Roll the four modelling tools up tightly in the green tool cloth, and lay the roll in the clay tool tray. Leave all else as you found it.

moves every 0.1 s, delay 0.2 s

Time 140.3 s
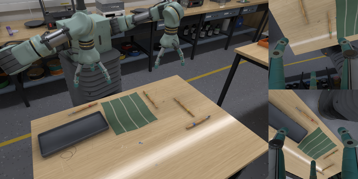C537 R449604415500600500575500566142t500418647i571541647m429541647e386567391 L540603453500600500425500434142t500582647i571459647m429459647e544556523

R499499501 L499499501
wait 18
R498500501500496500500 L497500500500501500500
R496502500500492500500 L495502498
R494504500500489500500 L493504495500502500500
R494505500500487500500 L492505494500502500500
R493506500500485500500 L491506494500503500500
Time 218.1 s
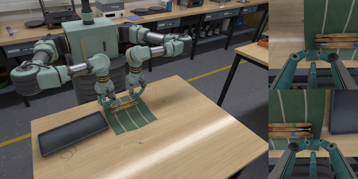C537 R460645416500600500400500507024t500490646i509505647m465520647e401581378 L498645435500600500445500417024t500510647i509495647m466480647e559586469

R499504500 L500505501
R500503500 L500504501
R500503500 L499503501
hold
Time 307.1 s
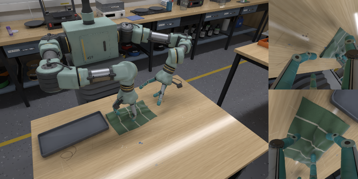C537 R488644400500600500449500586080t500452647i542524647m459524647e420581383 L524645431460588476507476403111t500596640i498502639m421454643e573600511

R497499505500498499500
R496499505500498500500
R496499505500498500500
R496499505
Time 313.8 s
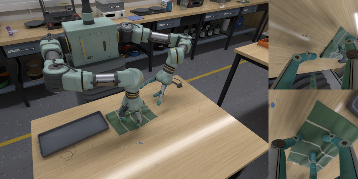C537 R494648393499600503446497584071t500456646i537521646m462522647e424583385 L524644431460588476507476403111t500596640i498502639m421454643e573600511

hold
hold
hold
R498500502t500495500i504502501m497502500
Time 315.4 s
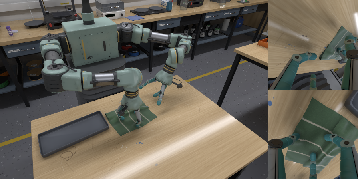C537 R493648394499600502446498584071t500451646i536521646m465520646e423583385 L524645431460588476507476403111t500596640i498502639m421454643e573600511

R497499503t500490500m486508500
Rt500492500
Rt500495500i504502500
Rt500496500
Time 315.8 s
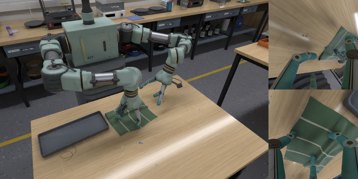C537 R492648395499600502446498584101t500441646i550529647m450529647e423583385 L524645431460588476507476403111t500596640i498502639m421454643e573600511

hold
hold
R499500501t500495500i503502500m497502500
R498500501501500500500t500493499i504503499m496503500
R498500502i504502500
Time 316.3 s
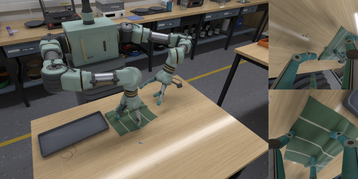C537 R492648395499600502446498584105t500438647i552530647m448530647e423583384 L524645431460588476507476403111t500596640i498502639m421454643e573600511

R497500503t500495499i503502500m497502500
hold
R497500503t500498500i502502500
R498500502m498502499
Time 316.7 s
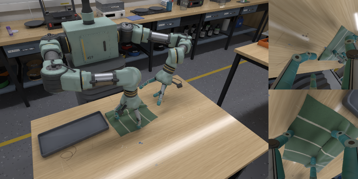C537 R492648396499600503446497584114t500433646i556532647m445531647e423583384 L524645431460588476507476403111t500596640i498502639m421454643e573600511

hold
Rt500501501m498502500
Ri501501499
Rt500502501m499500500
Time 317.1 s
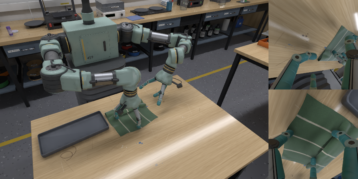C537 R492648396499600503446497584116t500432646i556532647m444533646e422583384 L524645431460588476507476403111t500596640i498502639m421454643e573600511

Rt500504501i499500500m502498501
R499499501t500508501i494497501m507495501
R499497500t500511501i490494501m511494501
R499494500
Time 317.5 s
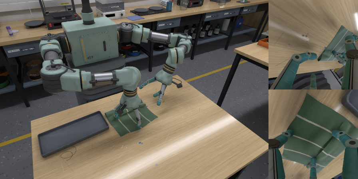C537 R492648396500600502446498584113t500434647i555532647m445531647e422583384 L524645431460588476507476403111t500596640i498502639m421454643e573600511

R499490500t500506500i495497500
R499488500t500494499i507504499m492505499
R499490501
hold
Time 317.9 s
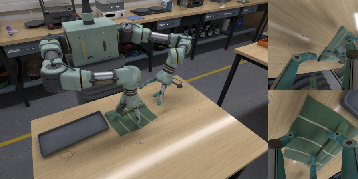C537 R492646396499600503446497584097t500442647i549528647m452528648e422581384 L524645431460588476507477403111t500596640i498502639m421454643e573600511

hold
hold
hold
R497498502t500508500i495497500m504497500
R496496503i490494500m510494500
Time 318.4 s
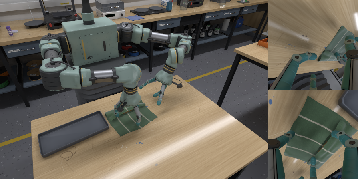C537 R492645396499600503446497584112t500436646i555532646m444532647e423580385 L524645431460588476507476403111t500596640i498502639m421454643e573600511

R495495505499500500500t500506500m510494500
R495494505t500506500i495497500m504498500
R494494506t500497500m501499500
R494494507t500503501i491495500m509495500
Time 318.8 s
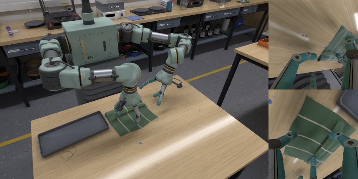C537 R491644397499600502446497584094t500443646i547527646m453527647e422580384 L524645431460588476507476403111t500596640i498502639m421454643e573600511

R493495508499500499500t500499500i499499500m502499500
R493495508t500505500
R492496509i503502500
R492497510
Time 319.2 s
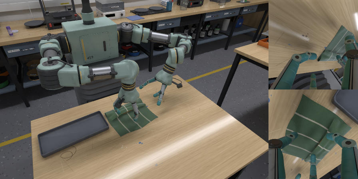C537 R489642400500600501446499584087t500445647i543524646m457525647e420579384 L524645431460588476507476403111t500596640i498502639m421454643e573600511

R491498511
R491498510499500499500
R491499510
R491499510
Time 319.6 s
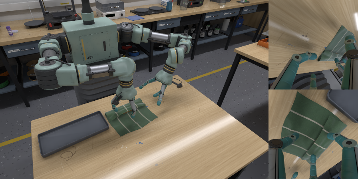C537 R487641403500600501446499584088t500448647i545526646m455526647e419578383 L524645431460588476507476403111t500596640i498502639m421454643e573600511

R491500511499500500500
R491499511
R491499511e496506498
R491499510499500499500
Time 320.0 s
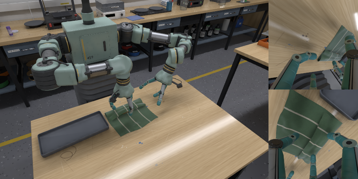C537 R484641407501600499446501584088t500448647i545526646m455526647e417578383 L524645431460588476507476403111t500596640i498502639m421454643e573600511

R491501510
R491502509
R493504508
R495506506
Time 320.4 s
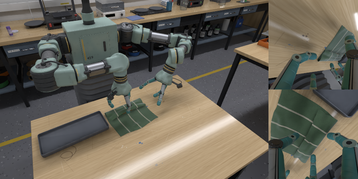C537 R481642411502600498446502584088t500448647i545526646m455526647e416580382 L524645431460588476507477403111t500596640i498502639m421454643e573600511

R497508504499500500500
R497508503
R498508502499500499500
R498507501
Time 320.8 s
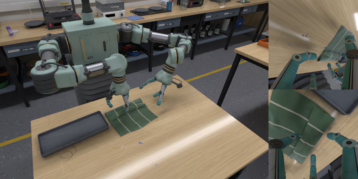C537 R479645412502600498446503584088t500448647i545526646m455526647e416582382 L524645431460588476507476403111t500596640i498502639m421454643e573600511

R499506500
R499505500
R499503500
hold
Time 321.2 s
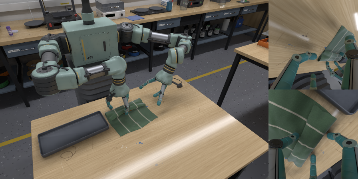C537 R479648413502600497446504584088t500448647i545526646m455526647e416584382 L524645431460588476507476403111t500596640i498502639m421454643e573600511

hold
R498500501499500499500
hold
R499501501
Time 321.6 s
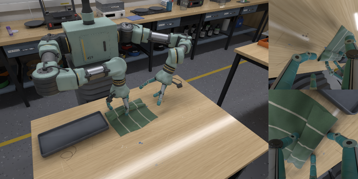C537 R479648413502600497446504584088t500448647i545526646m455526647e416584382 L524645431460588476507476403111t500596640i498502639m421454643e573600511

R499501500
hold
Ri500500501
hold
Rt500504500i496498501m503498500
Rt500512500i489494500m510494500
Rt500512500m510494500
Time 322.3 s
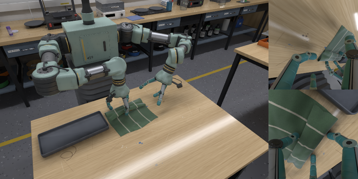C537 R479648413502600496446504584087t500449647i545526646m455526647e416584382 L524645431460588476507476403111t500596640i498502639m421454643e573600511

Rt500512500m510494500
Rt500500499i490494500m510494500
Rt500503499i497498500m503498500
Rt500508499i493495499m506496499
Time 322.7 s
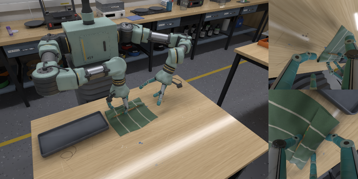C537 R479648413503600496446504584068t500458647i537522647m465521647e416584382 L524645431460588476507476403111t500596640i498502639m421454643e573600511

Rt500510499m505496499
Ri494495499
Ri494495499m505495499
Rt500509498
hold
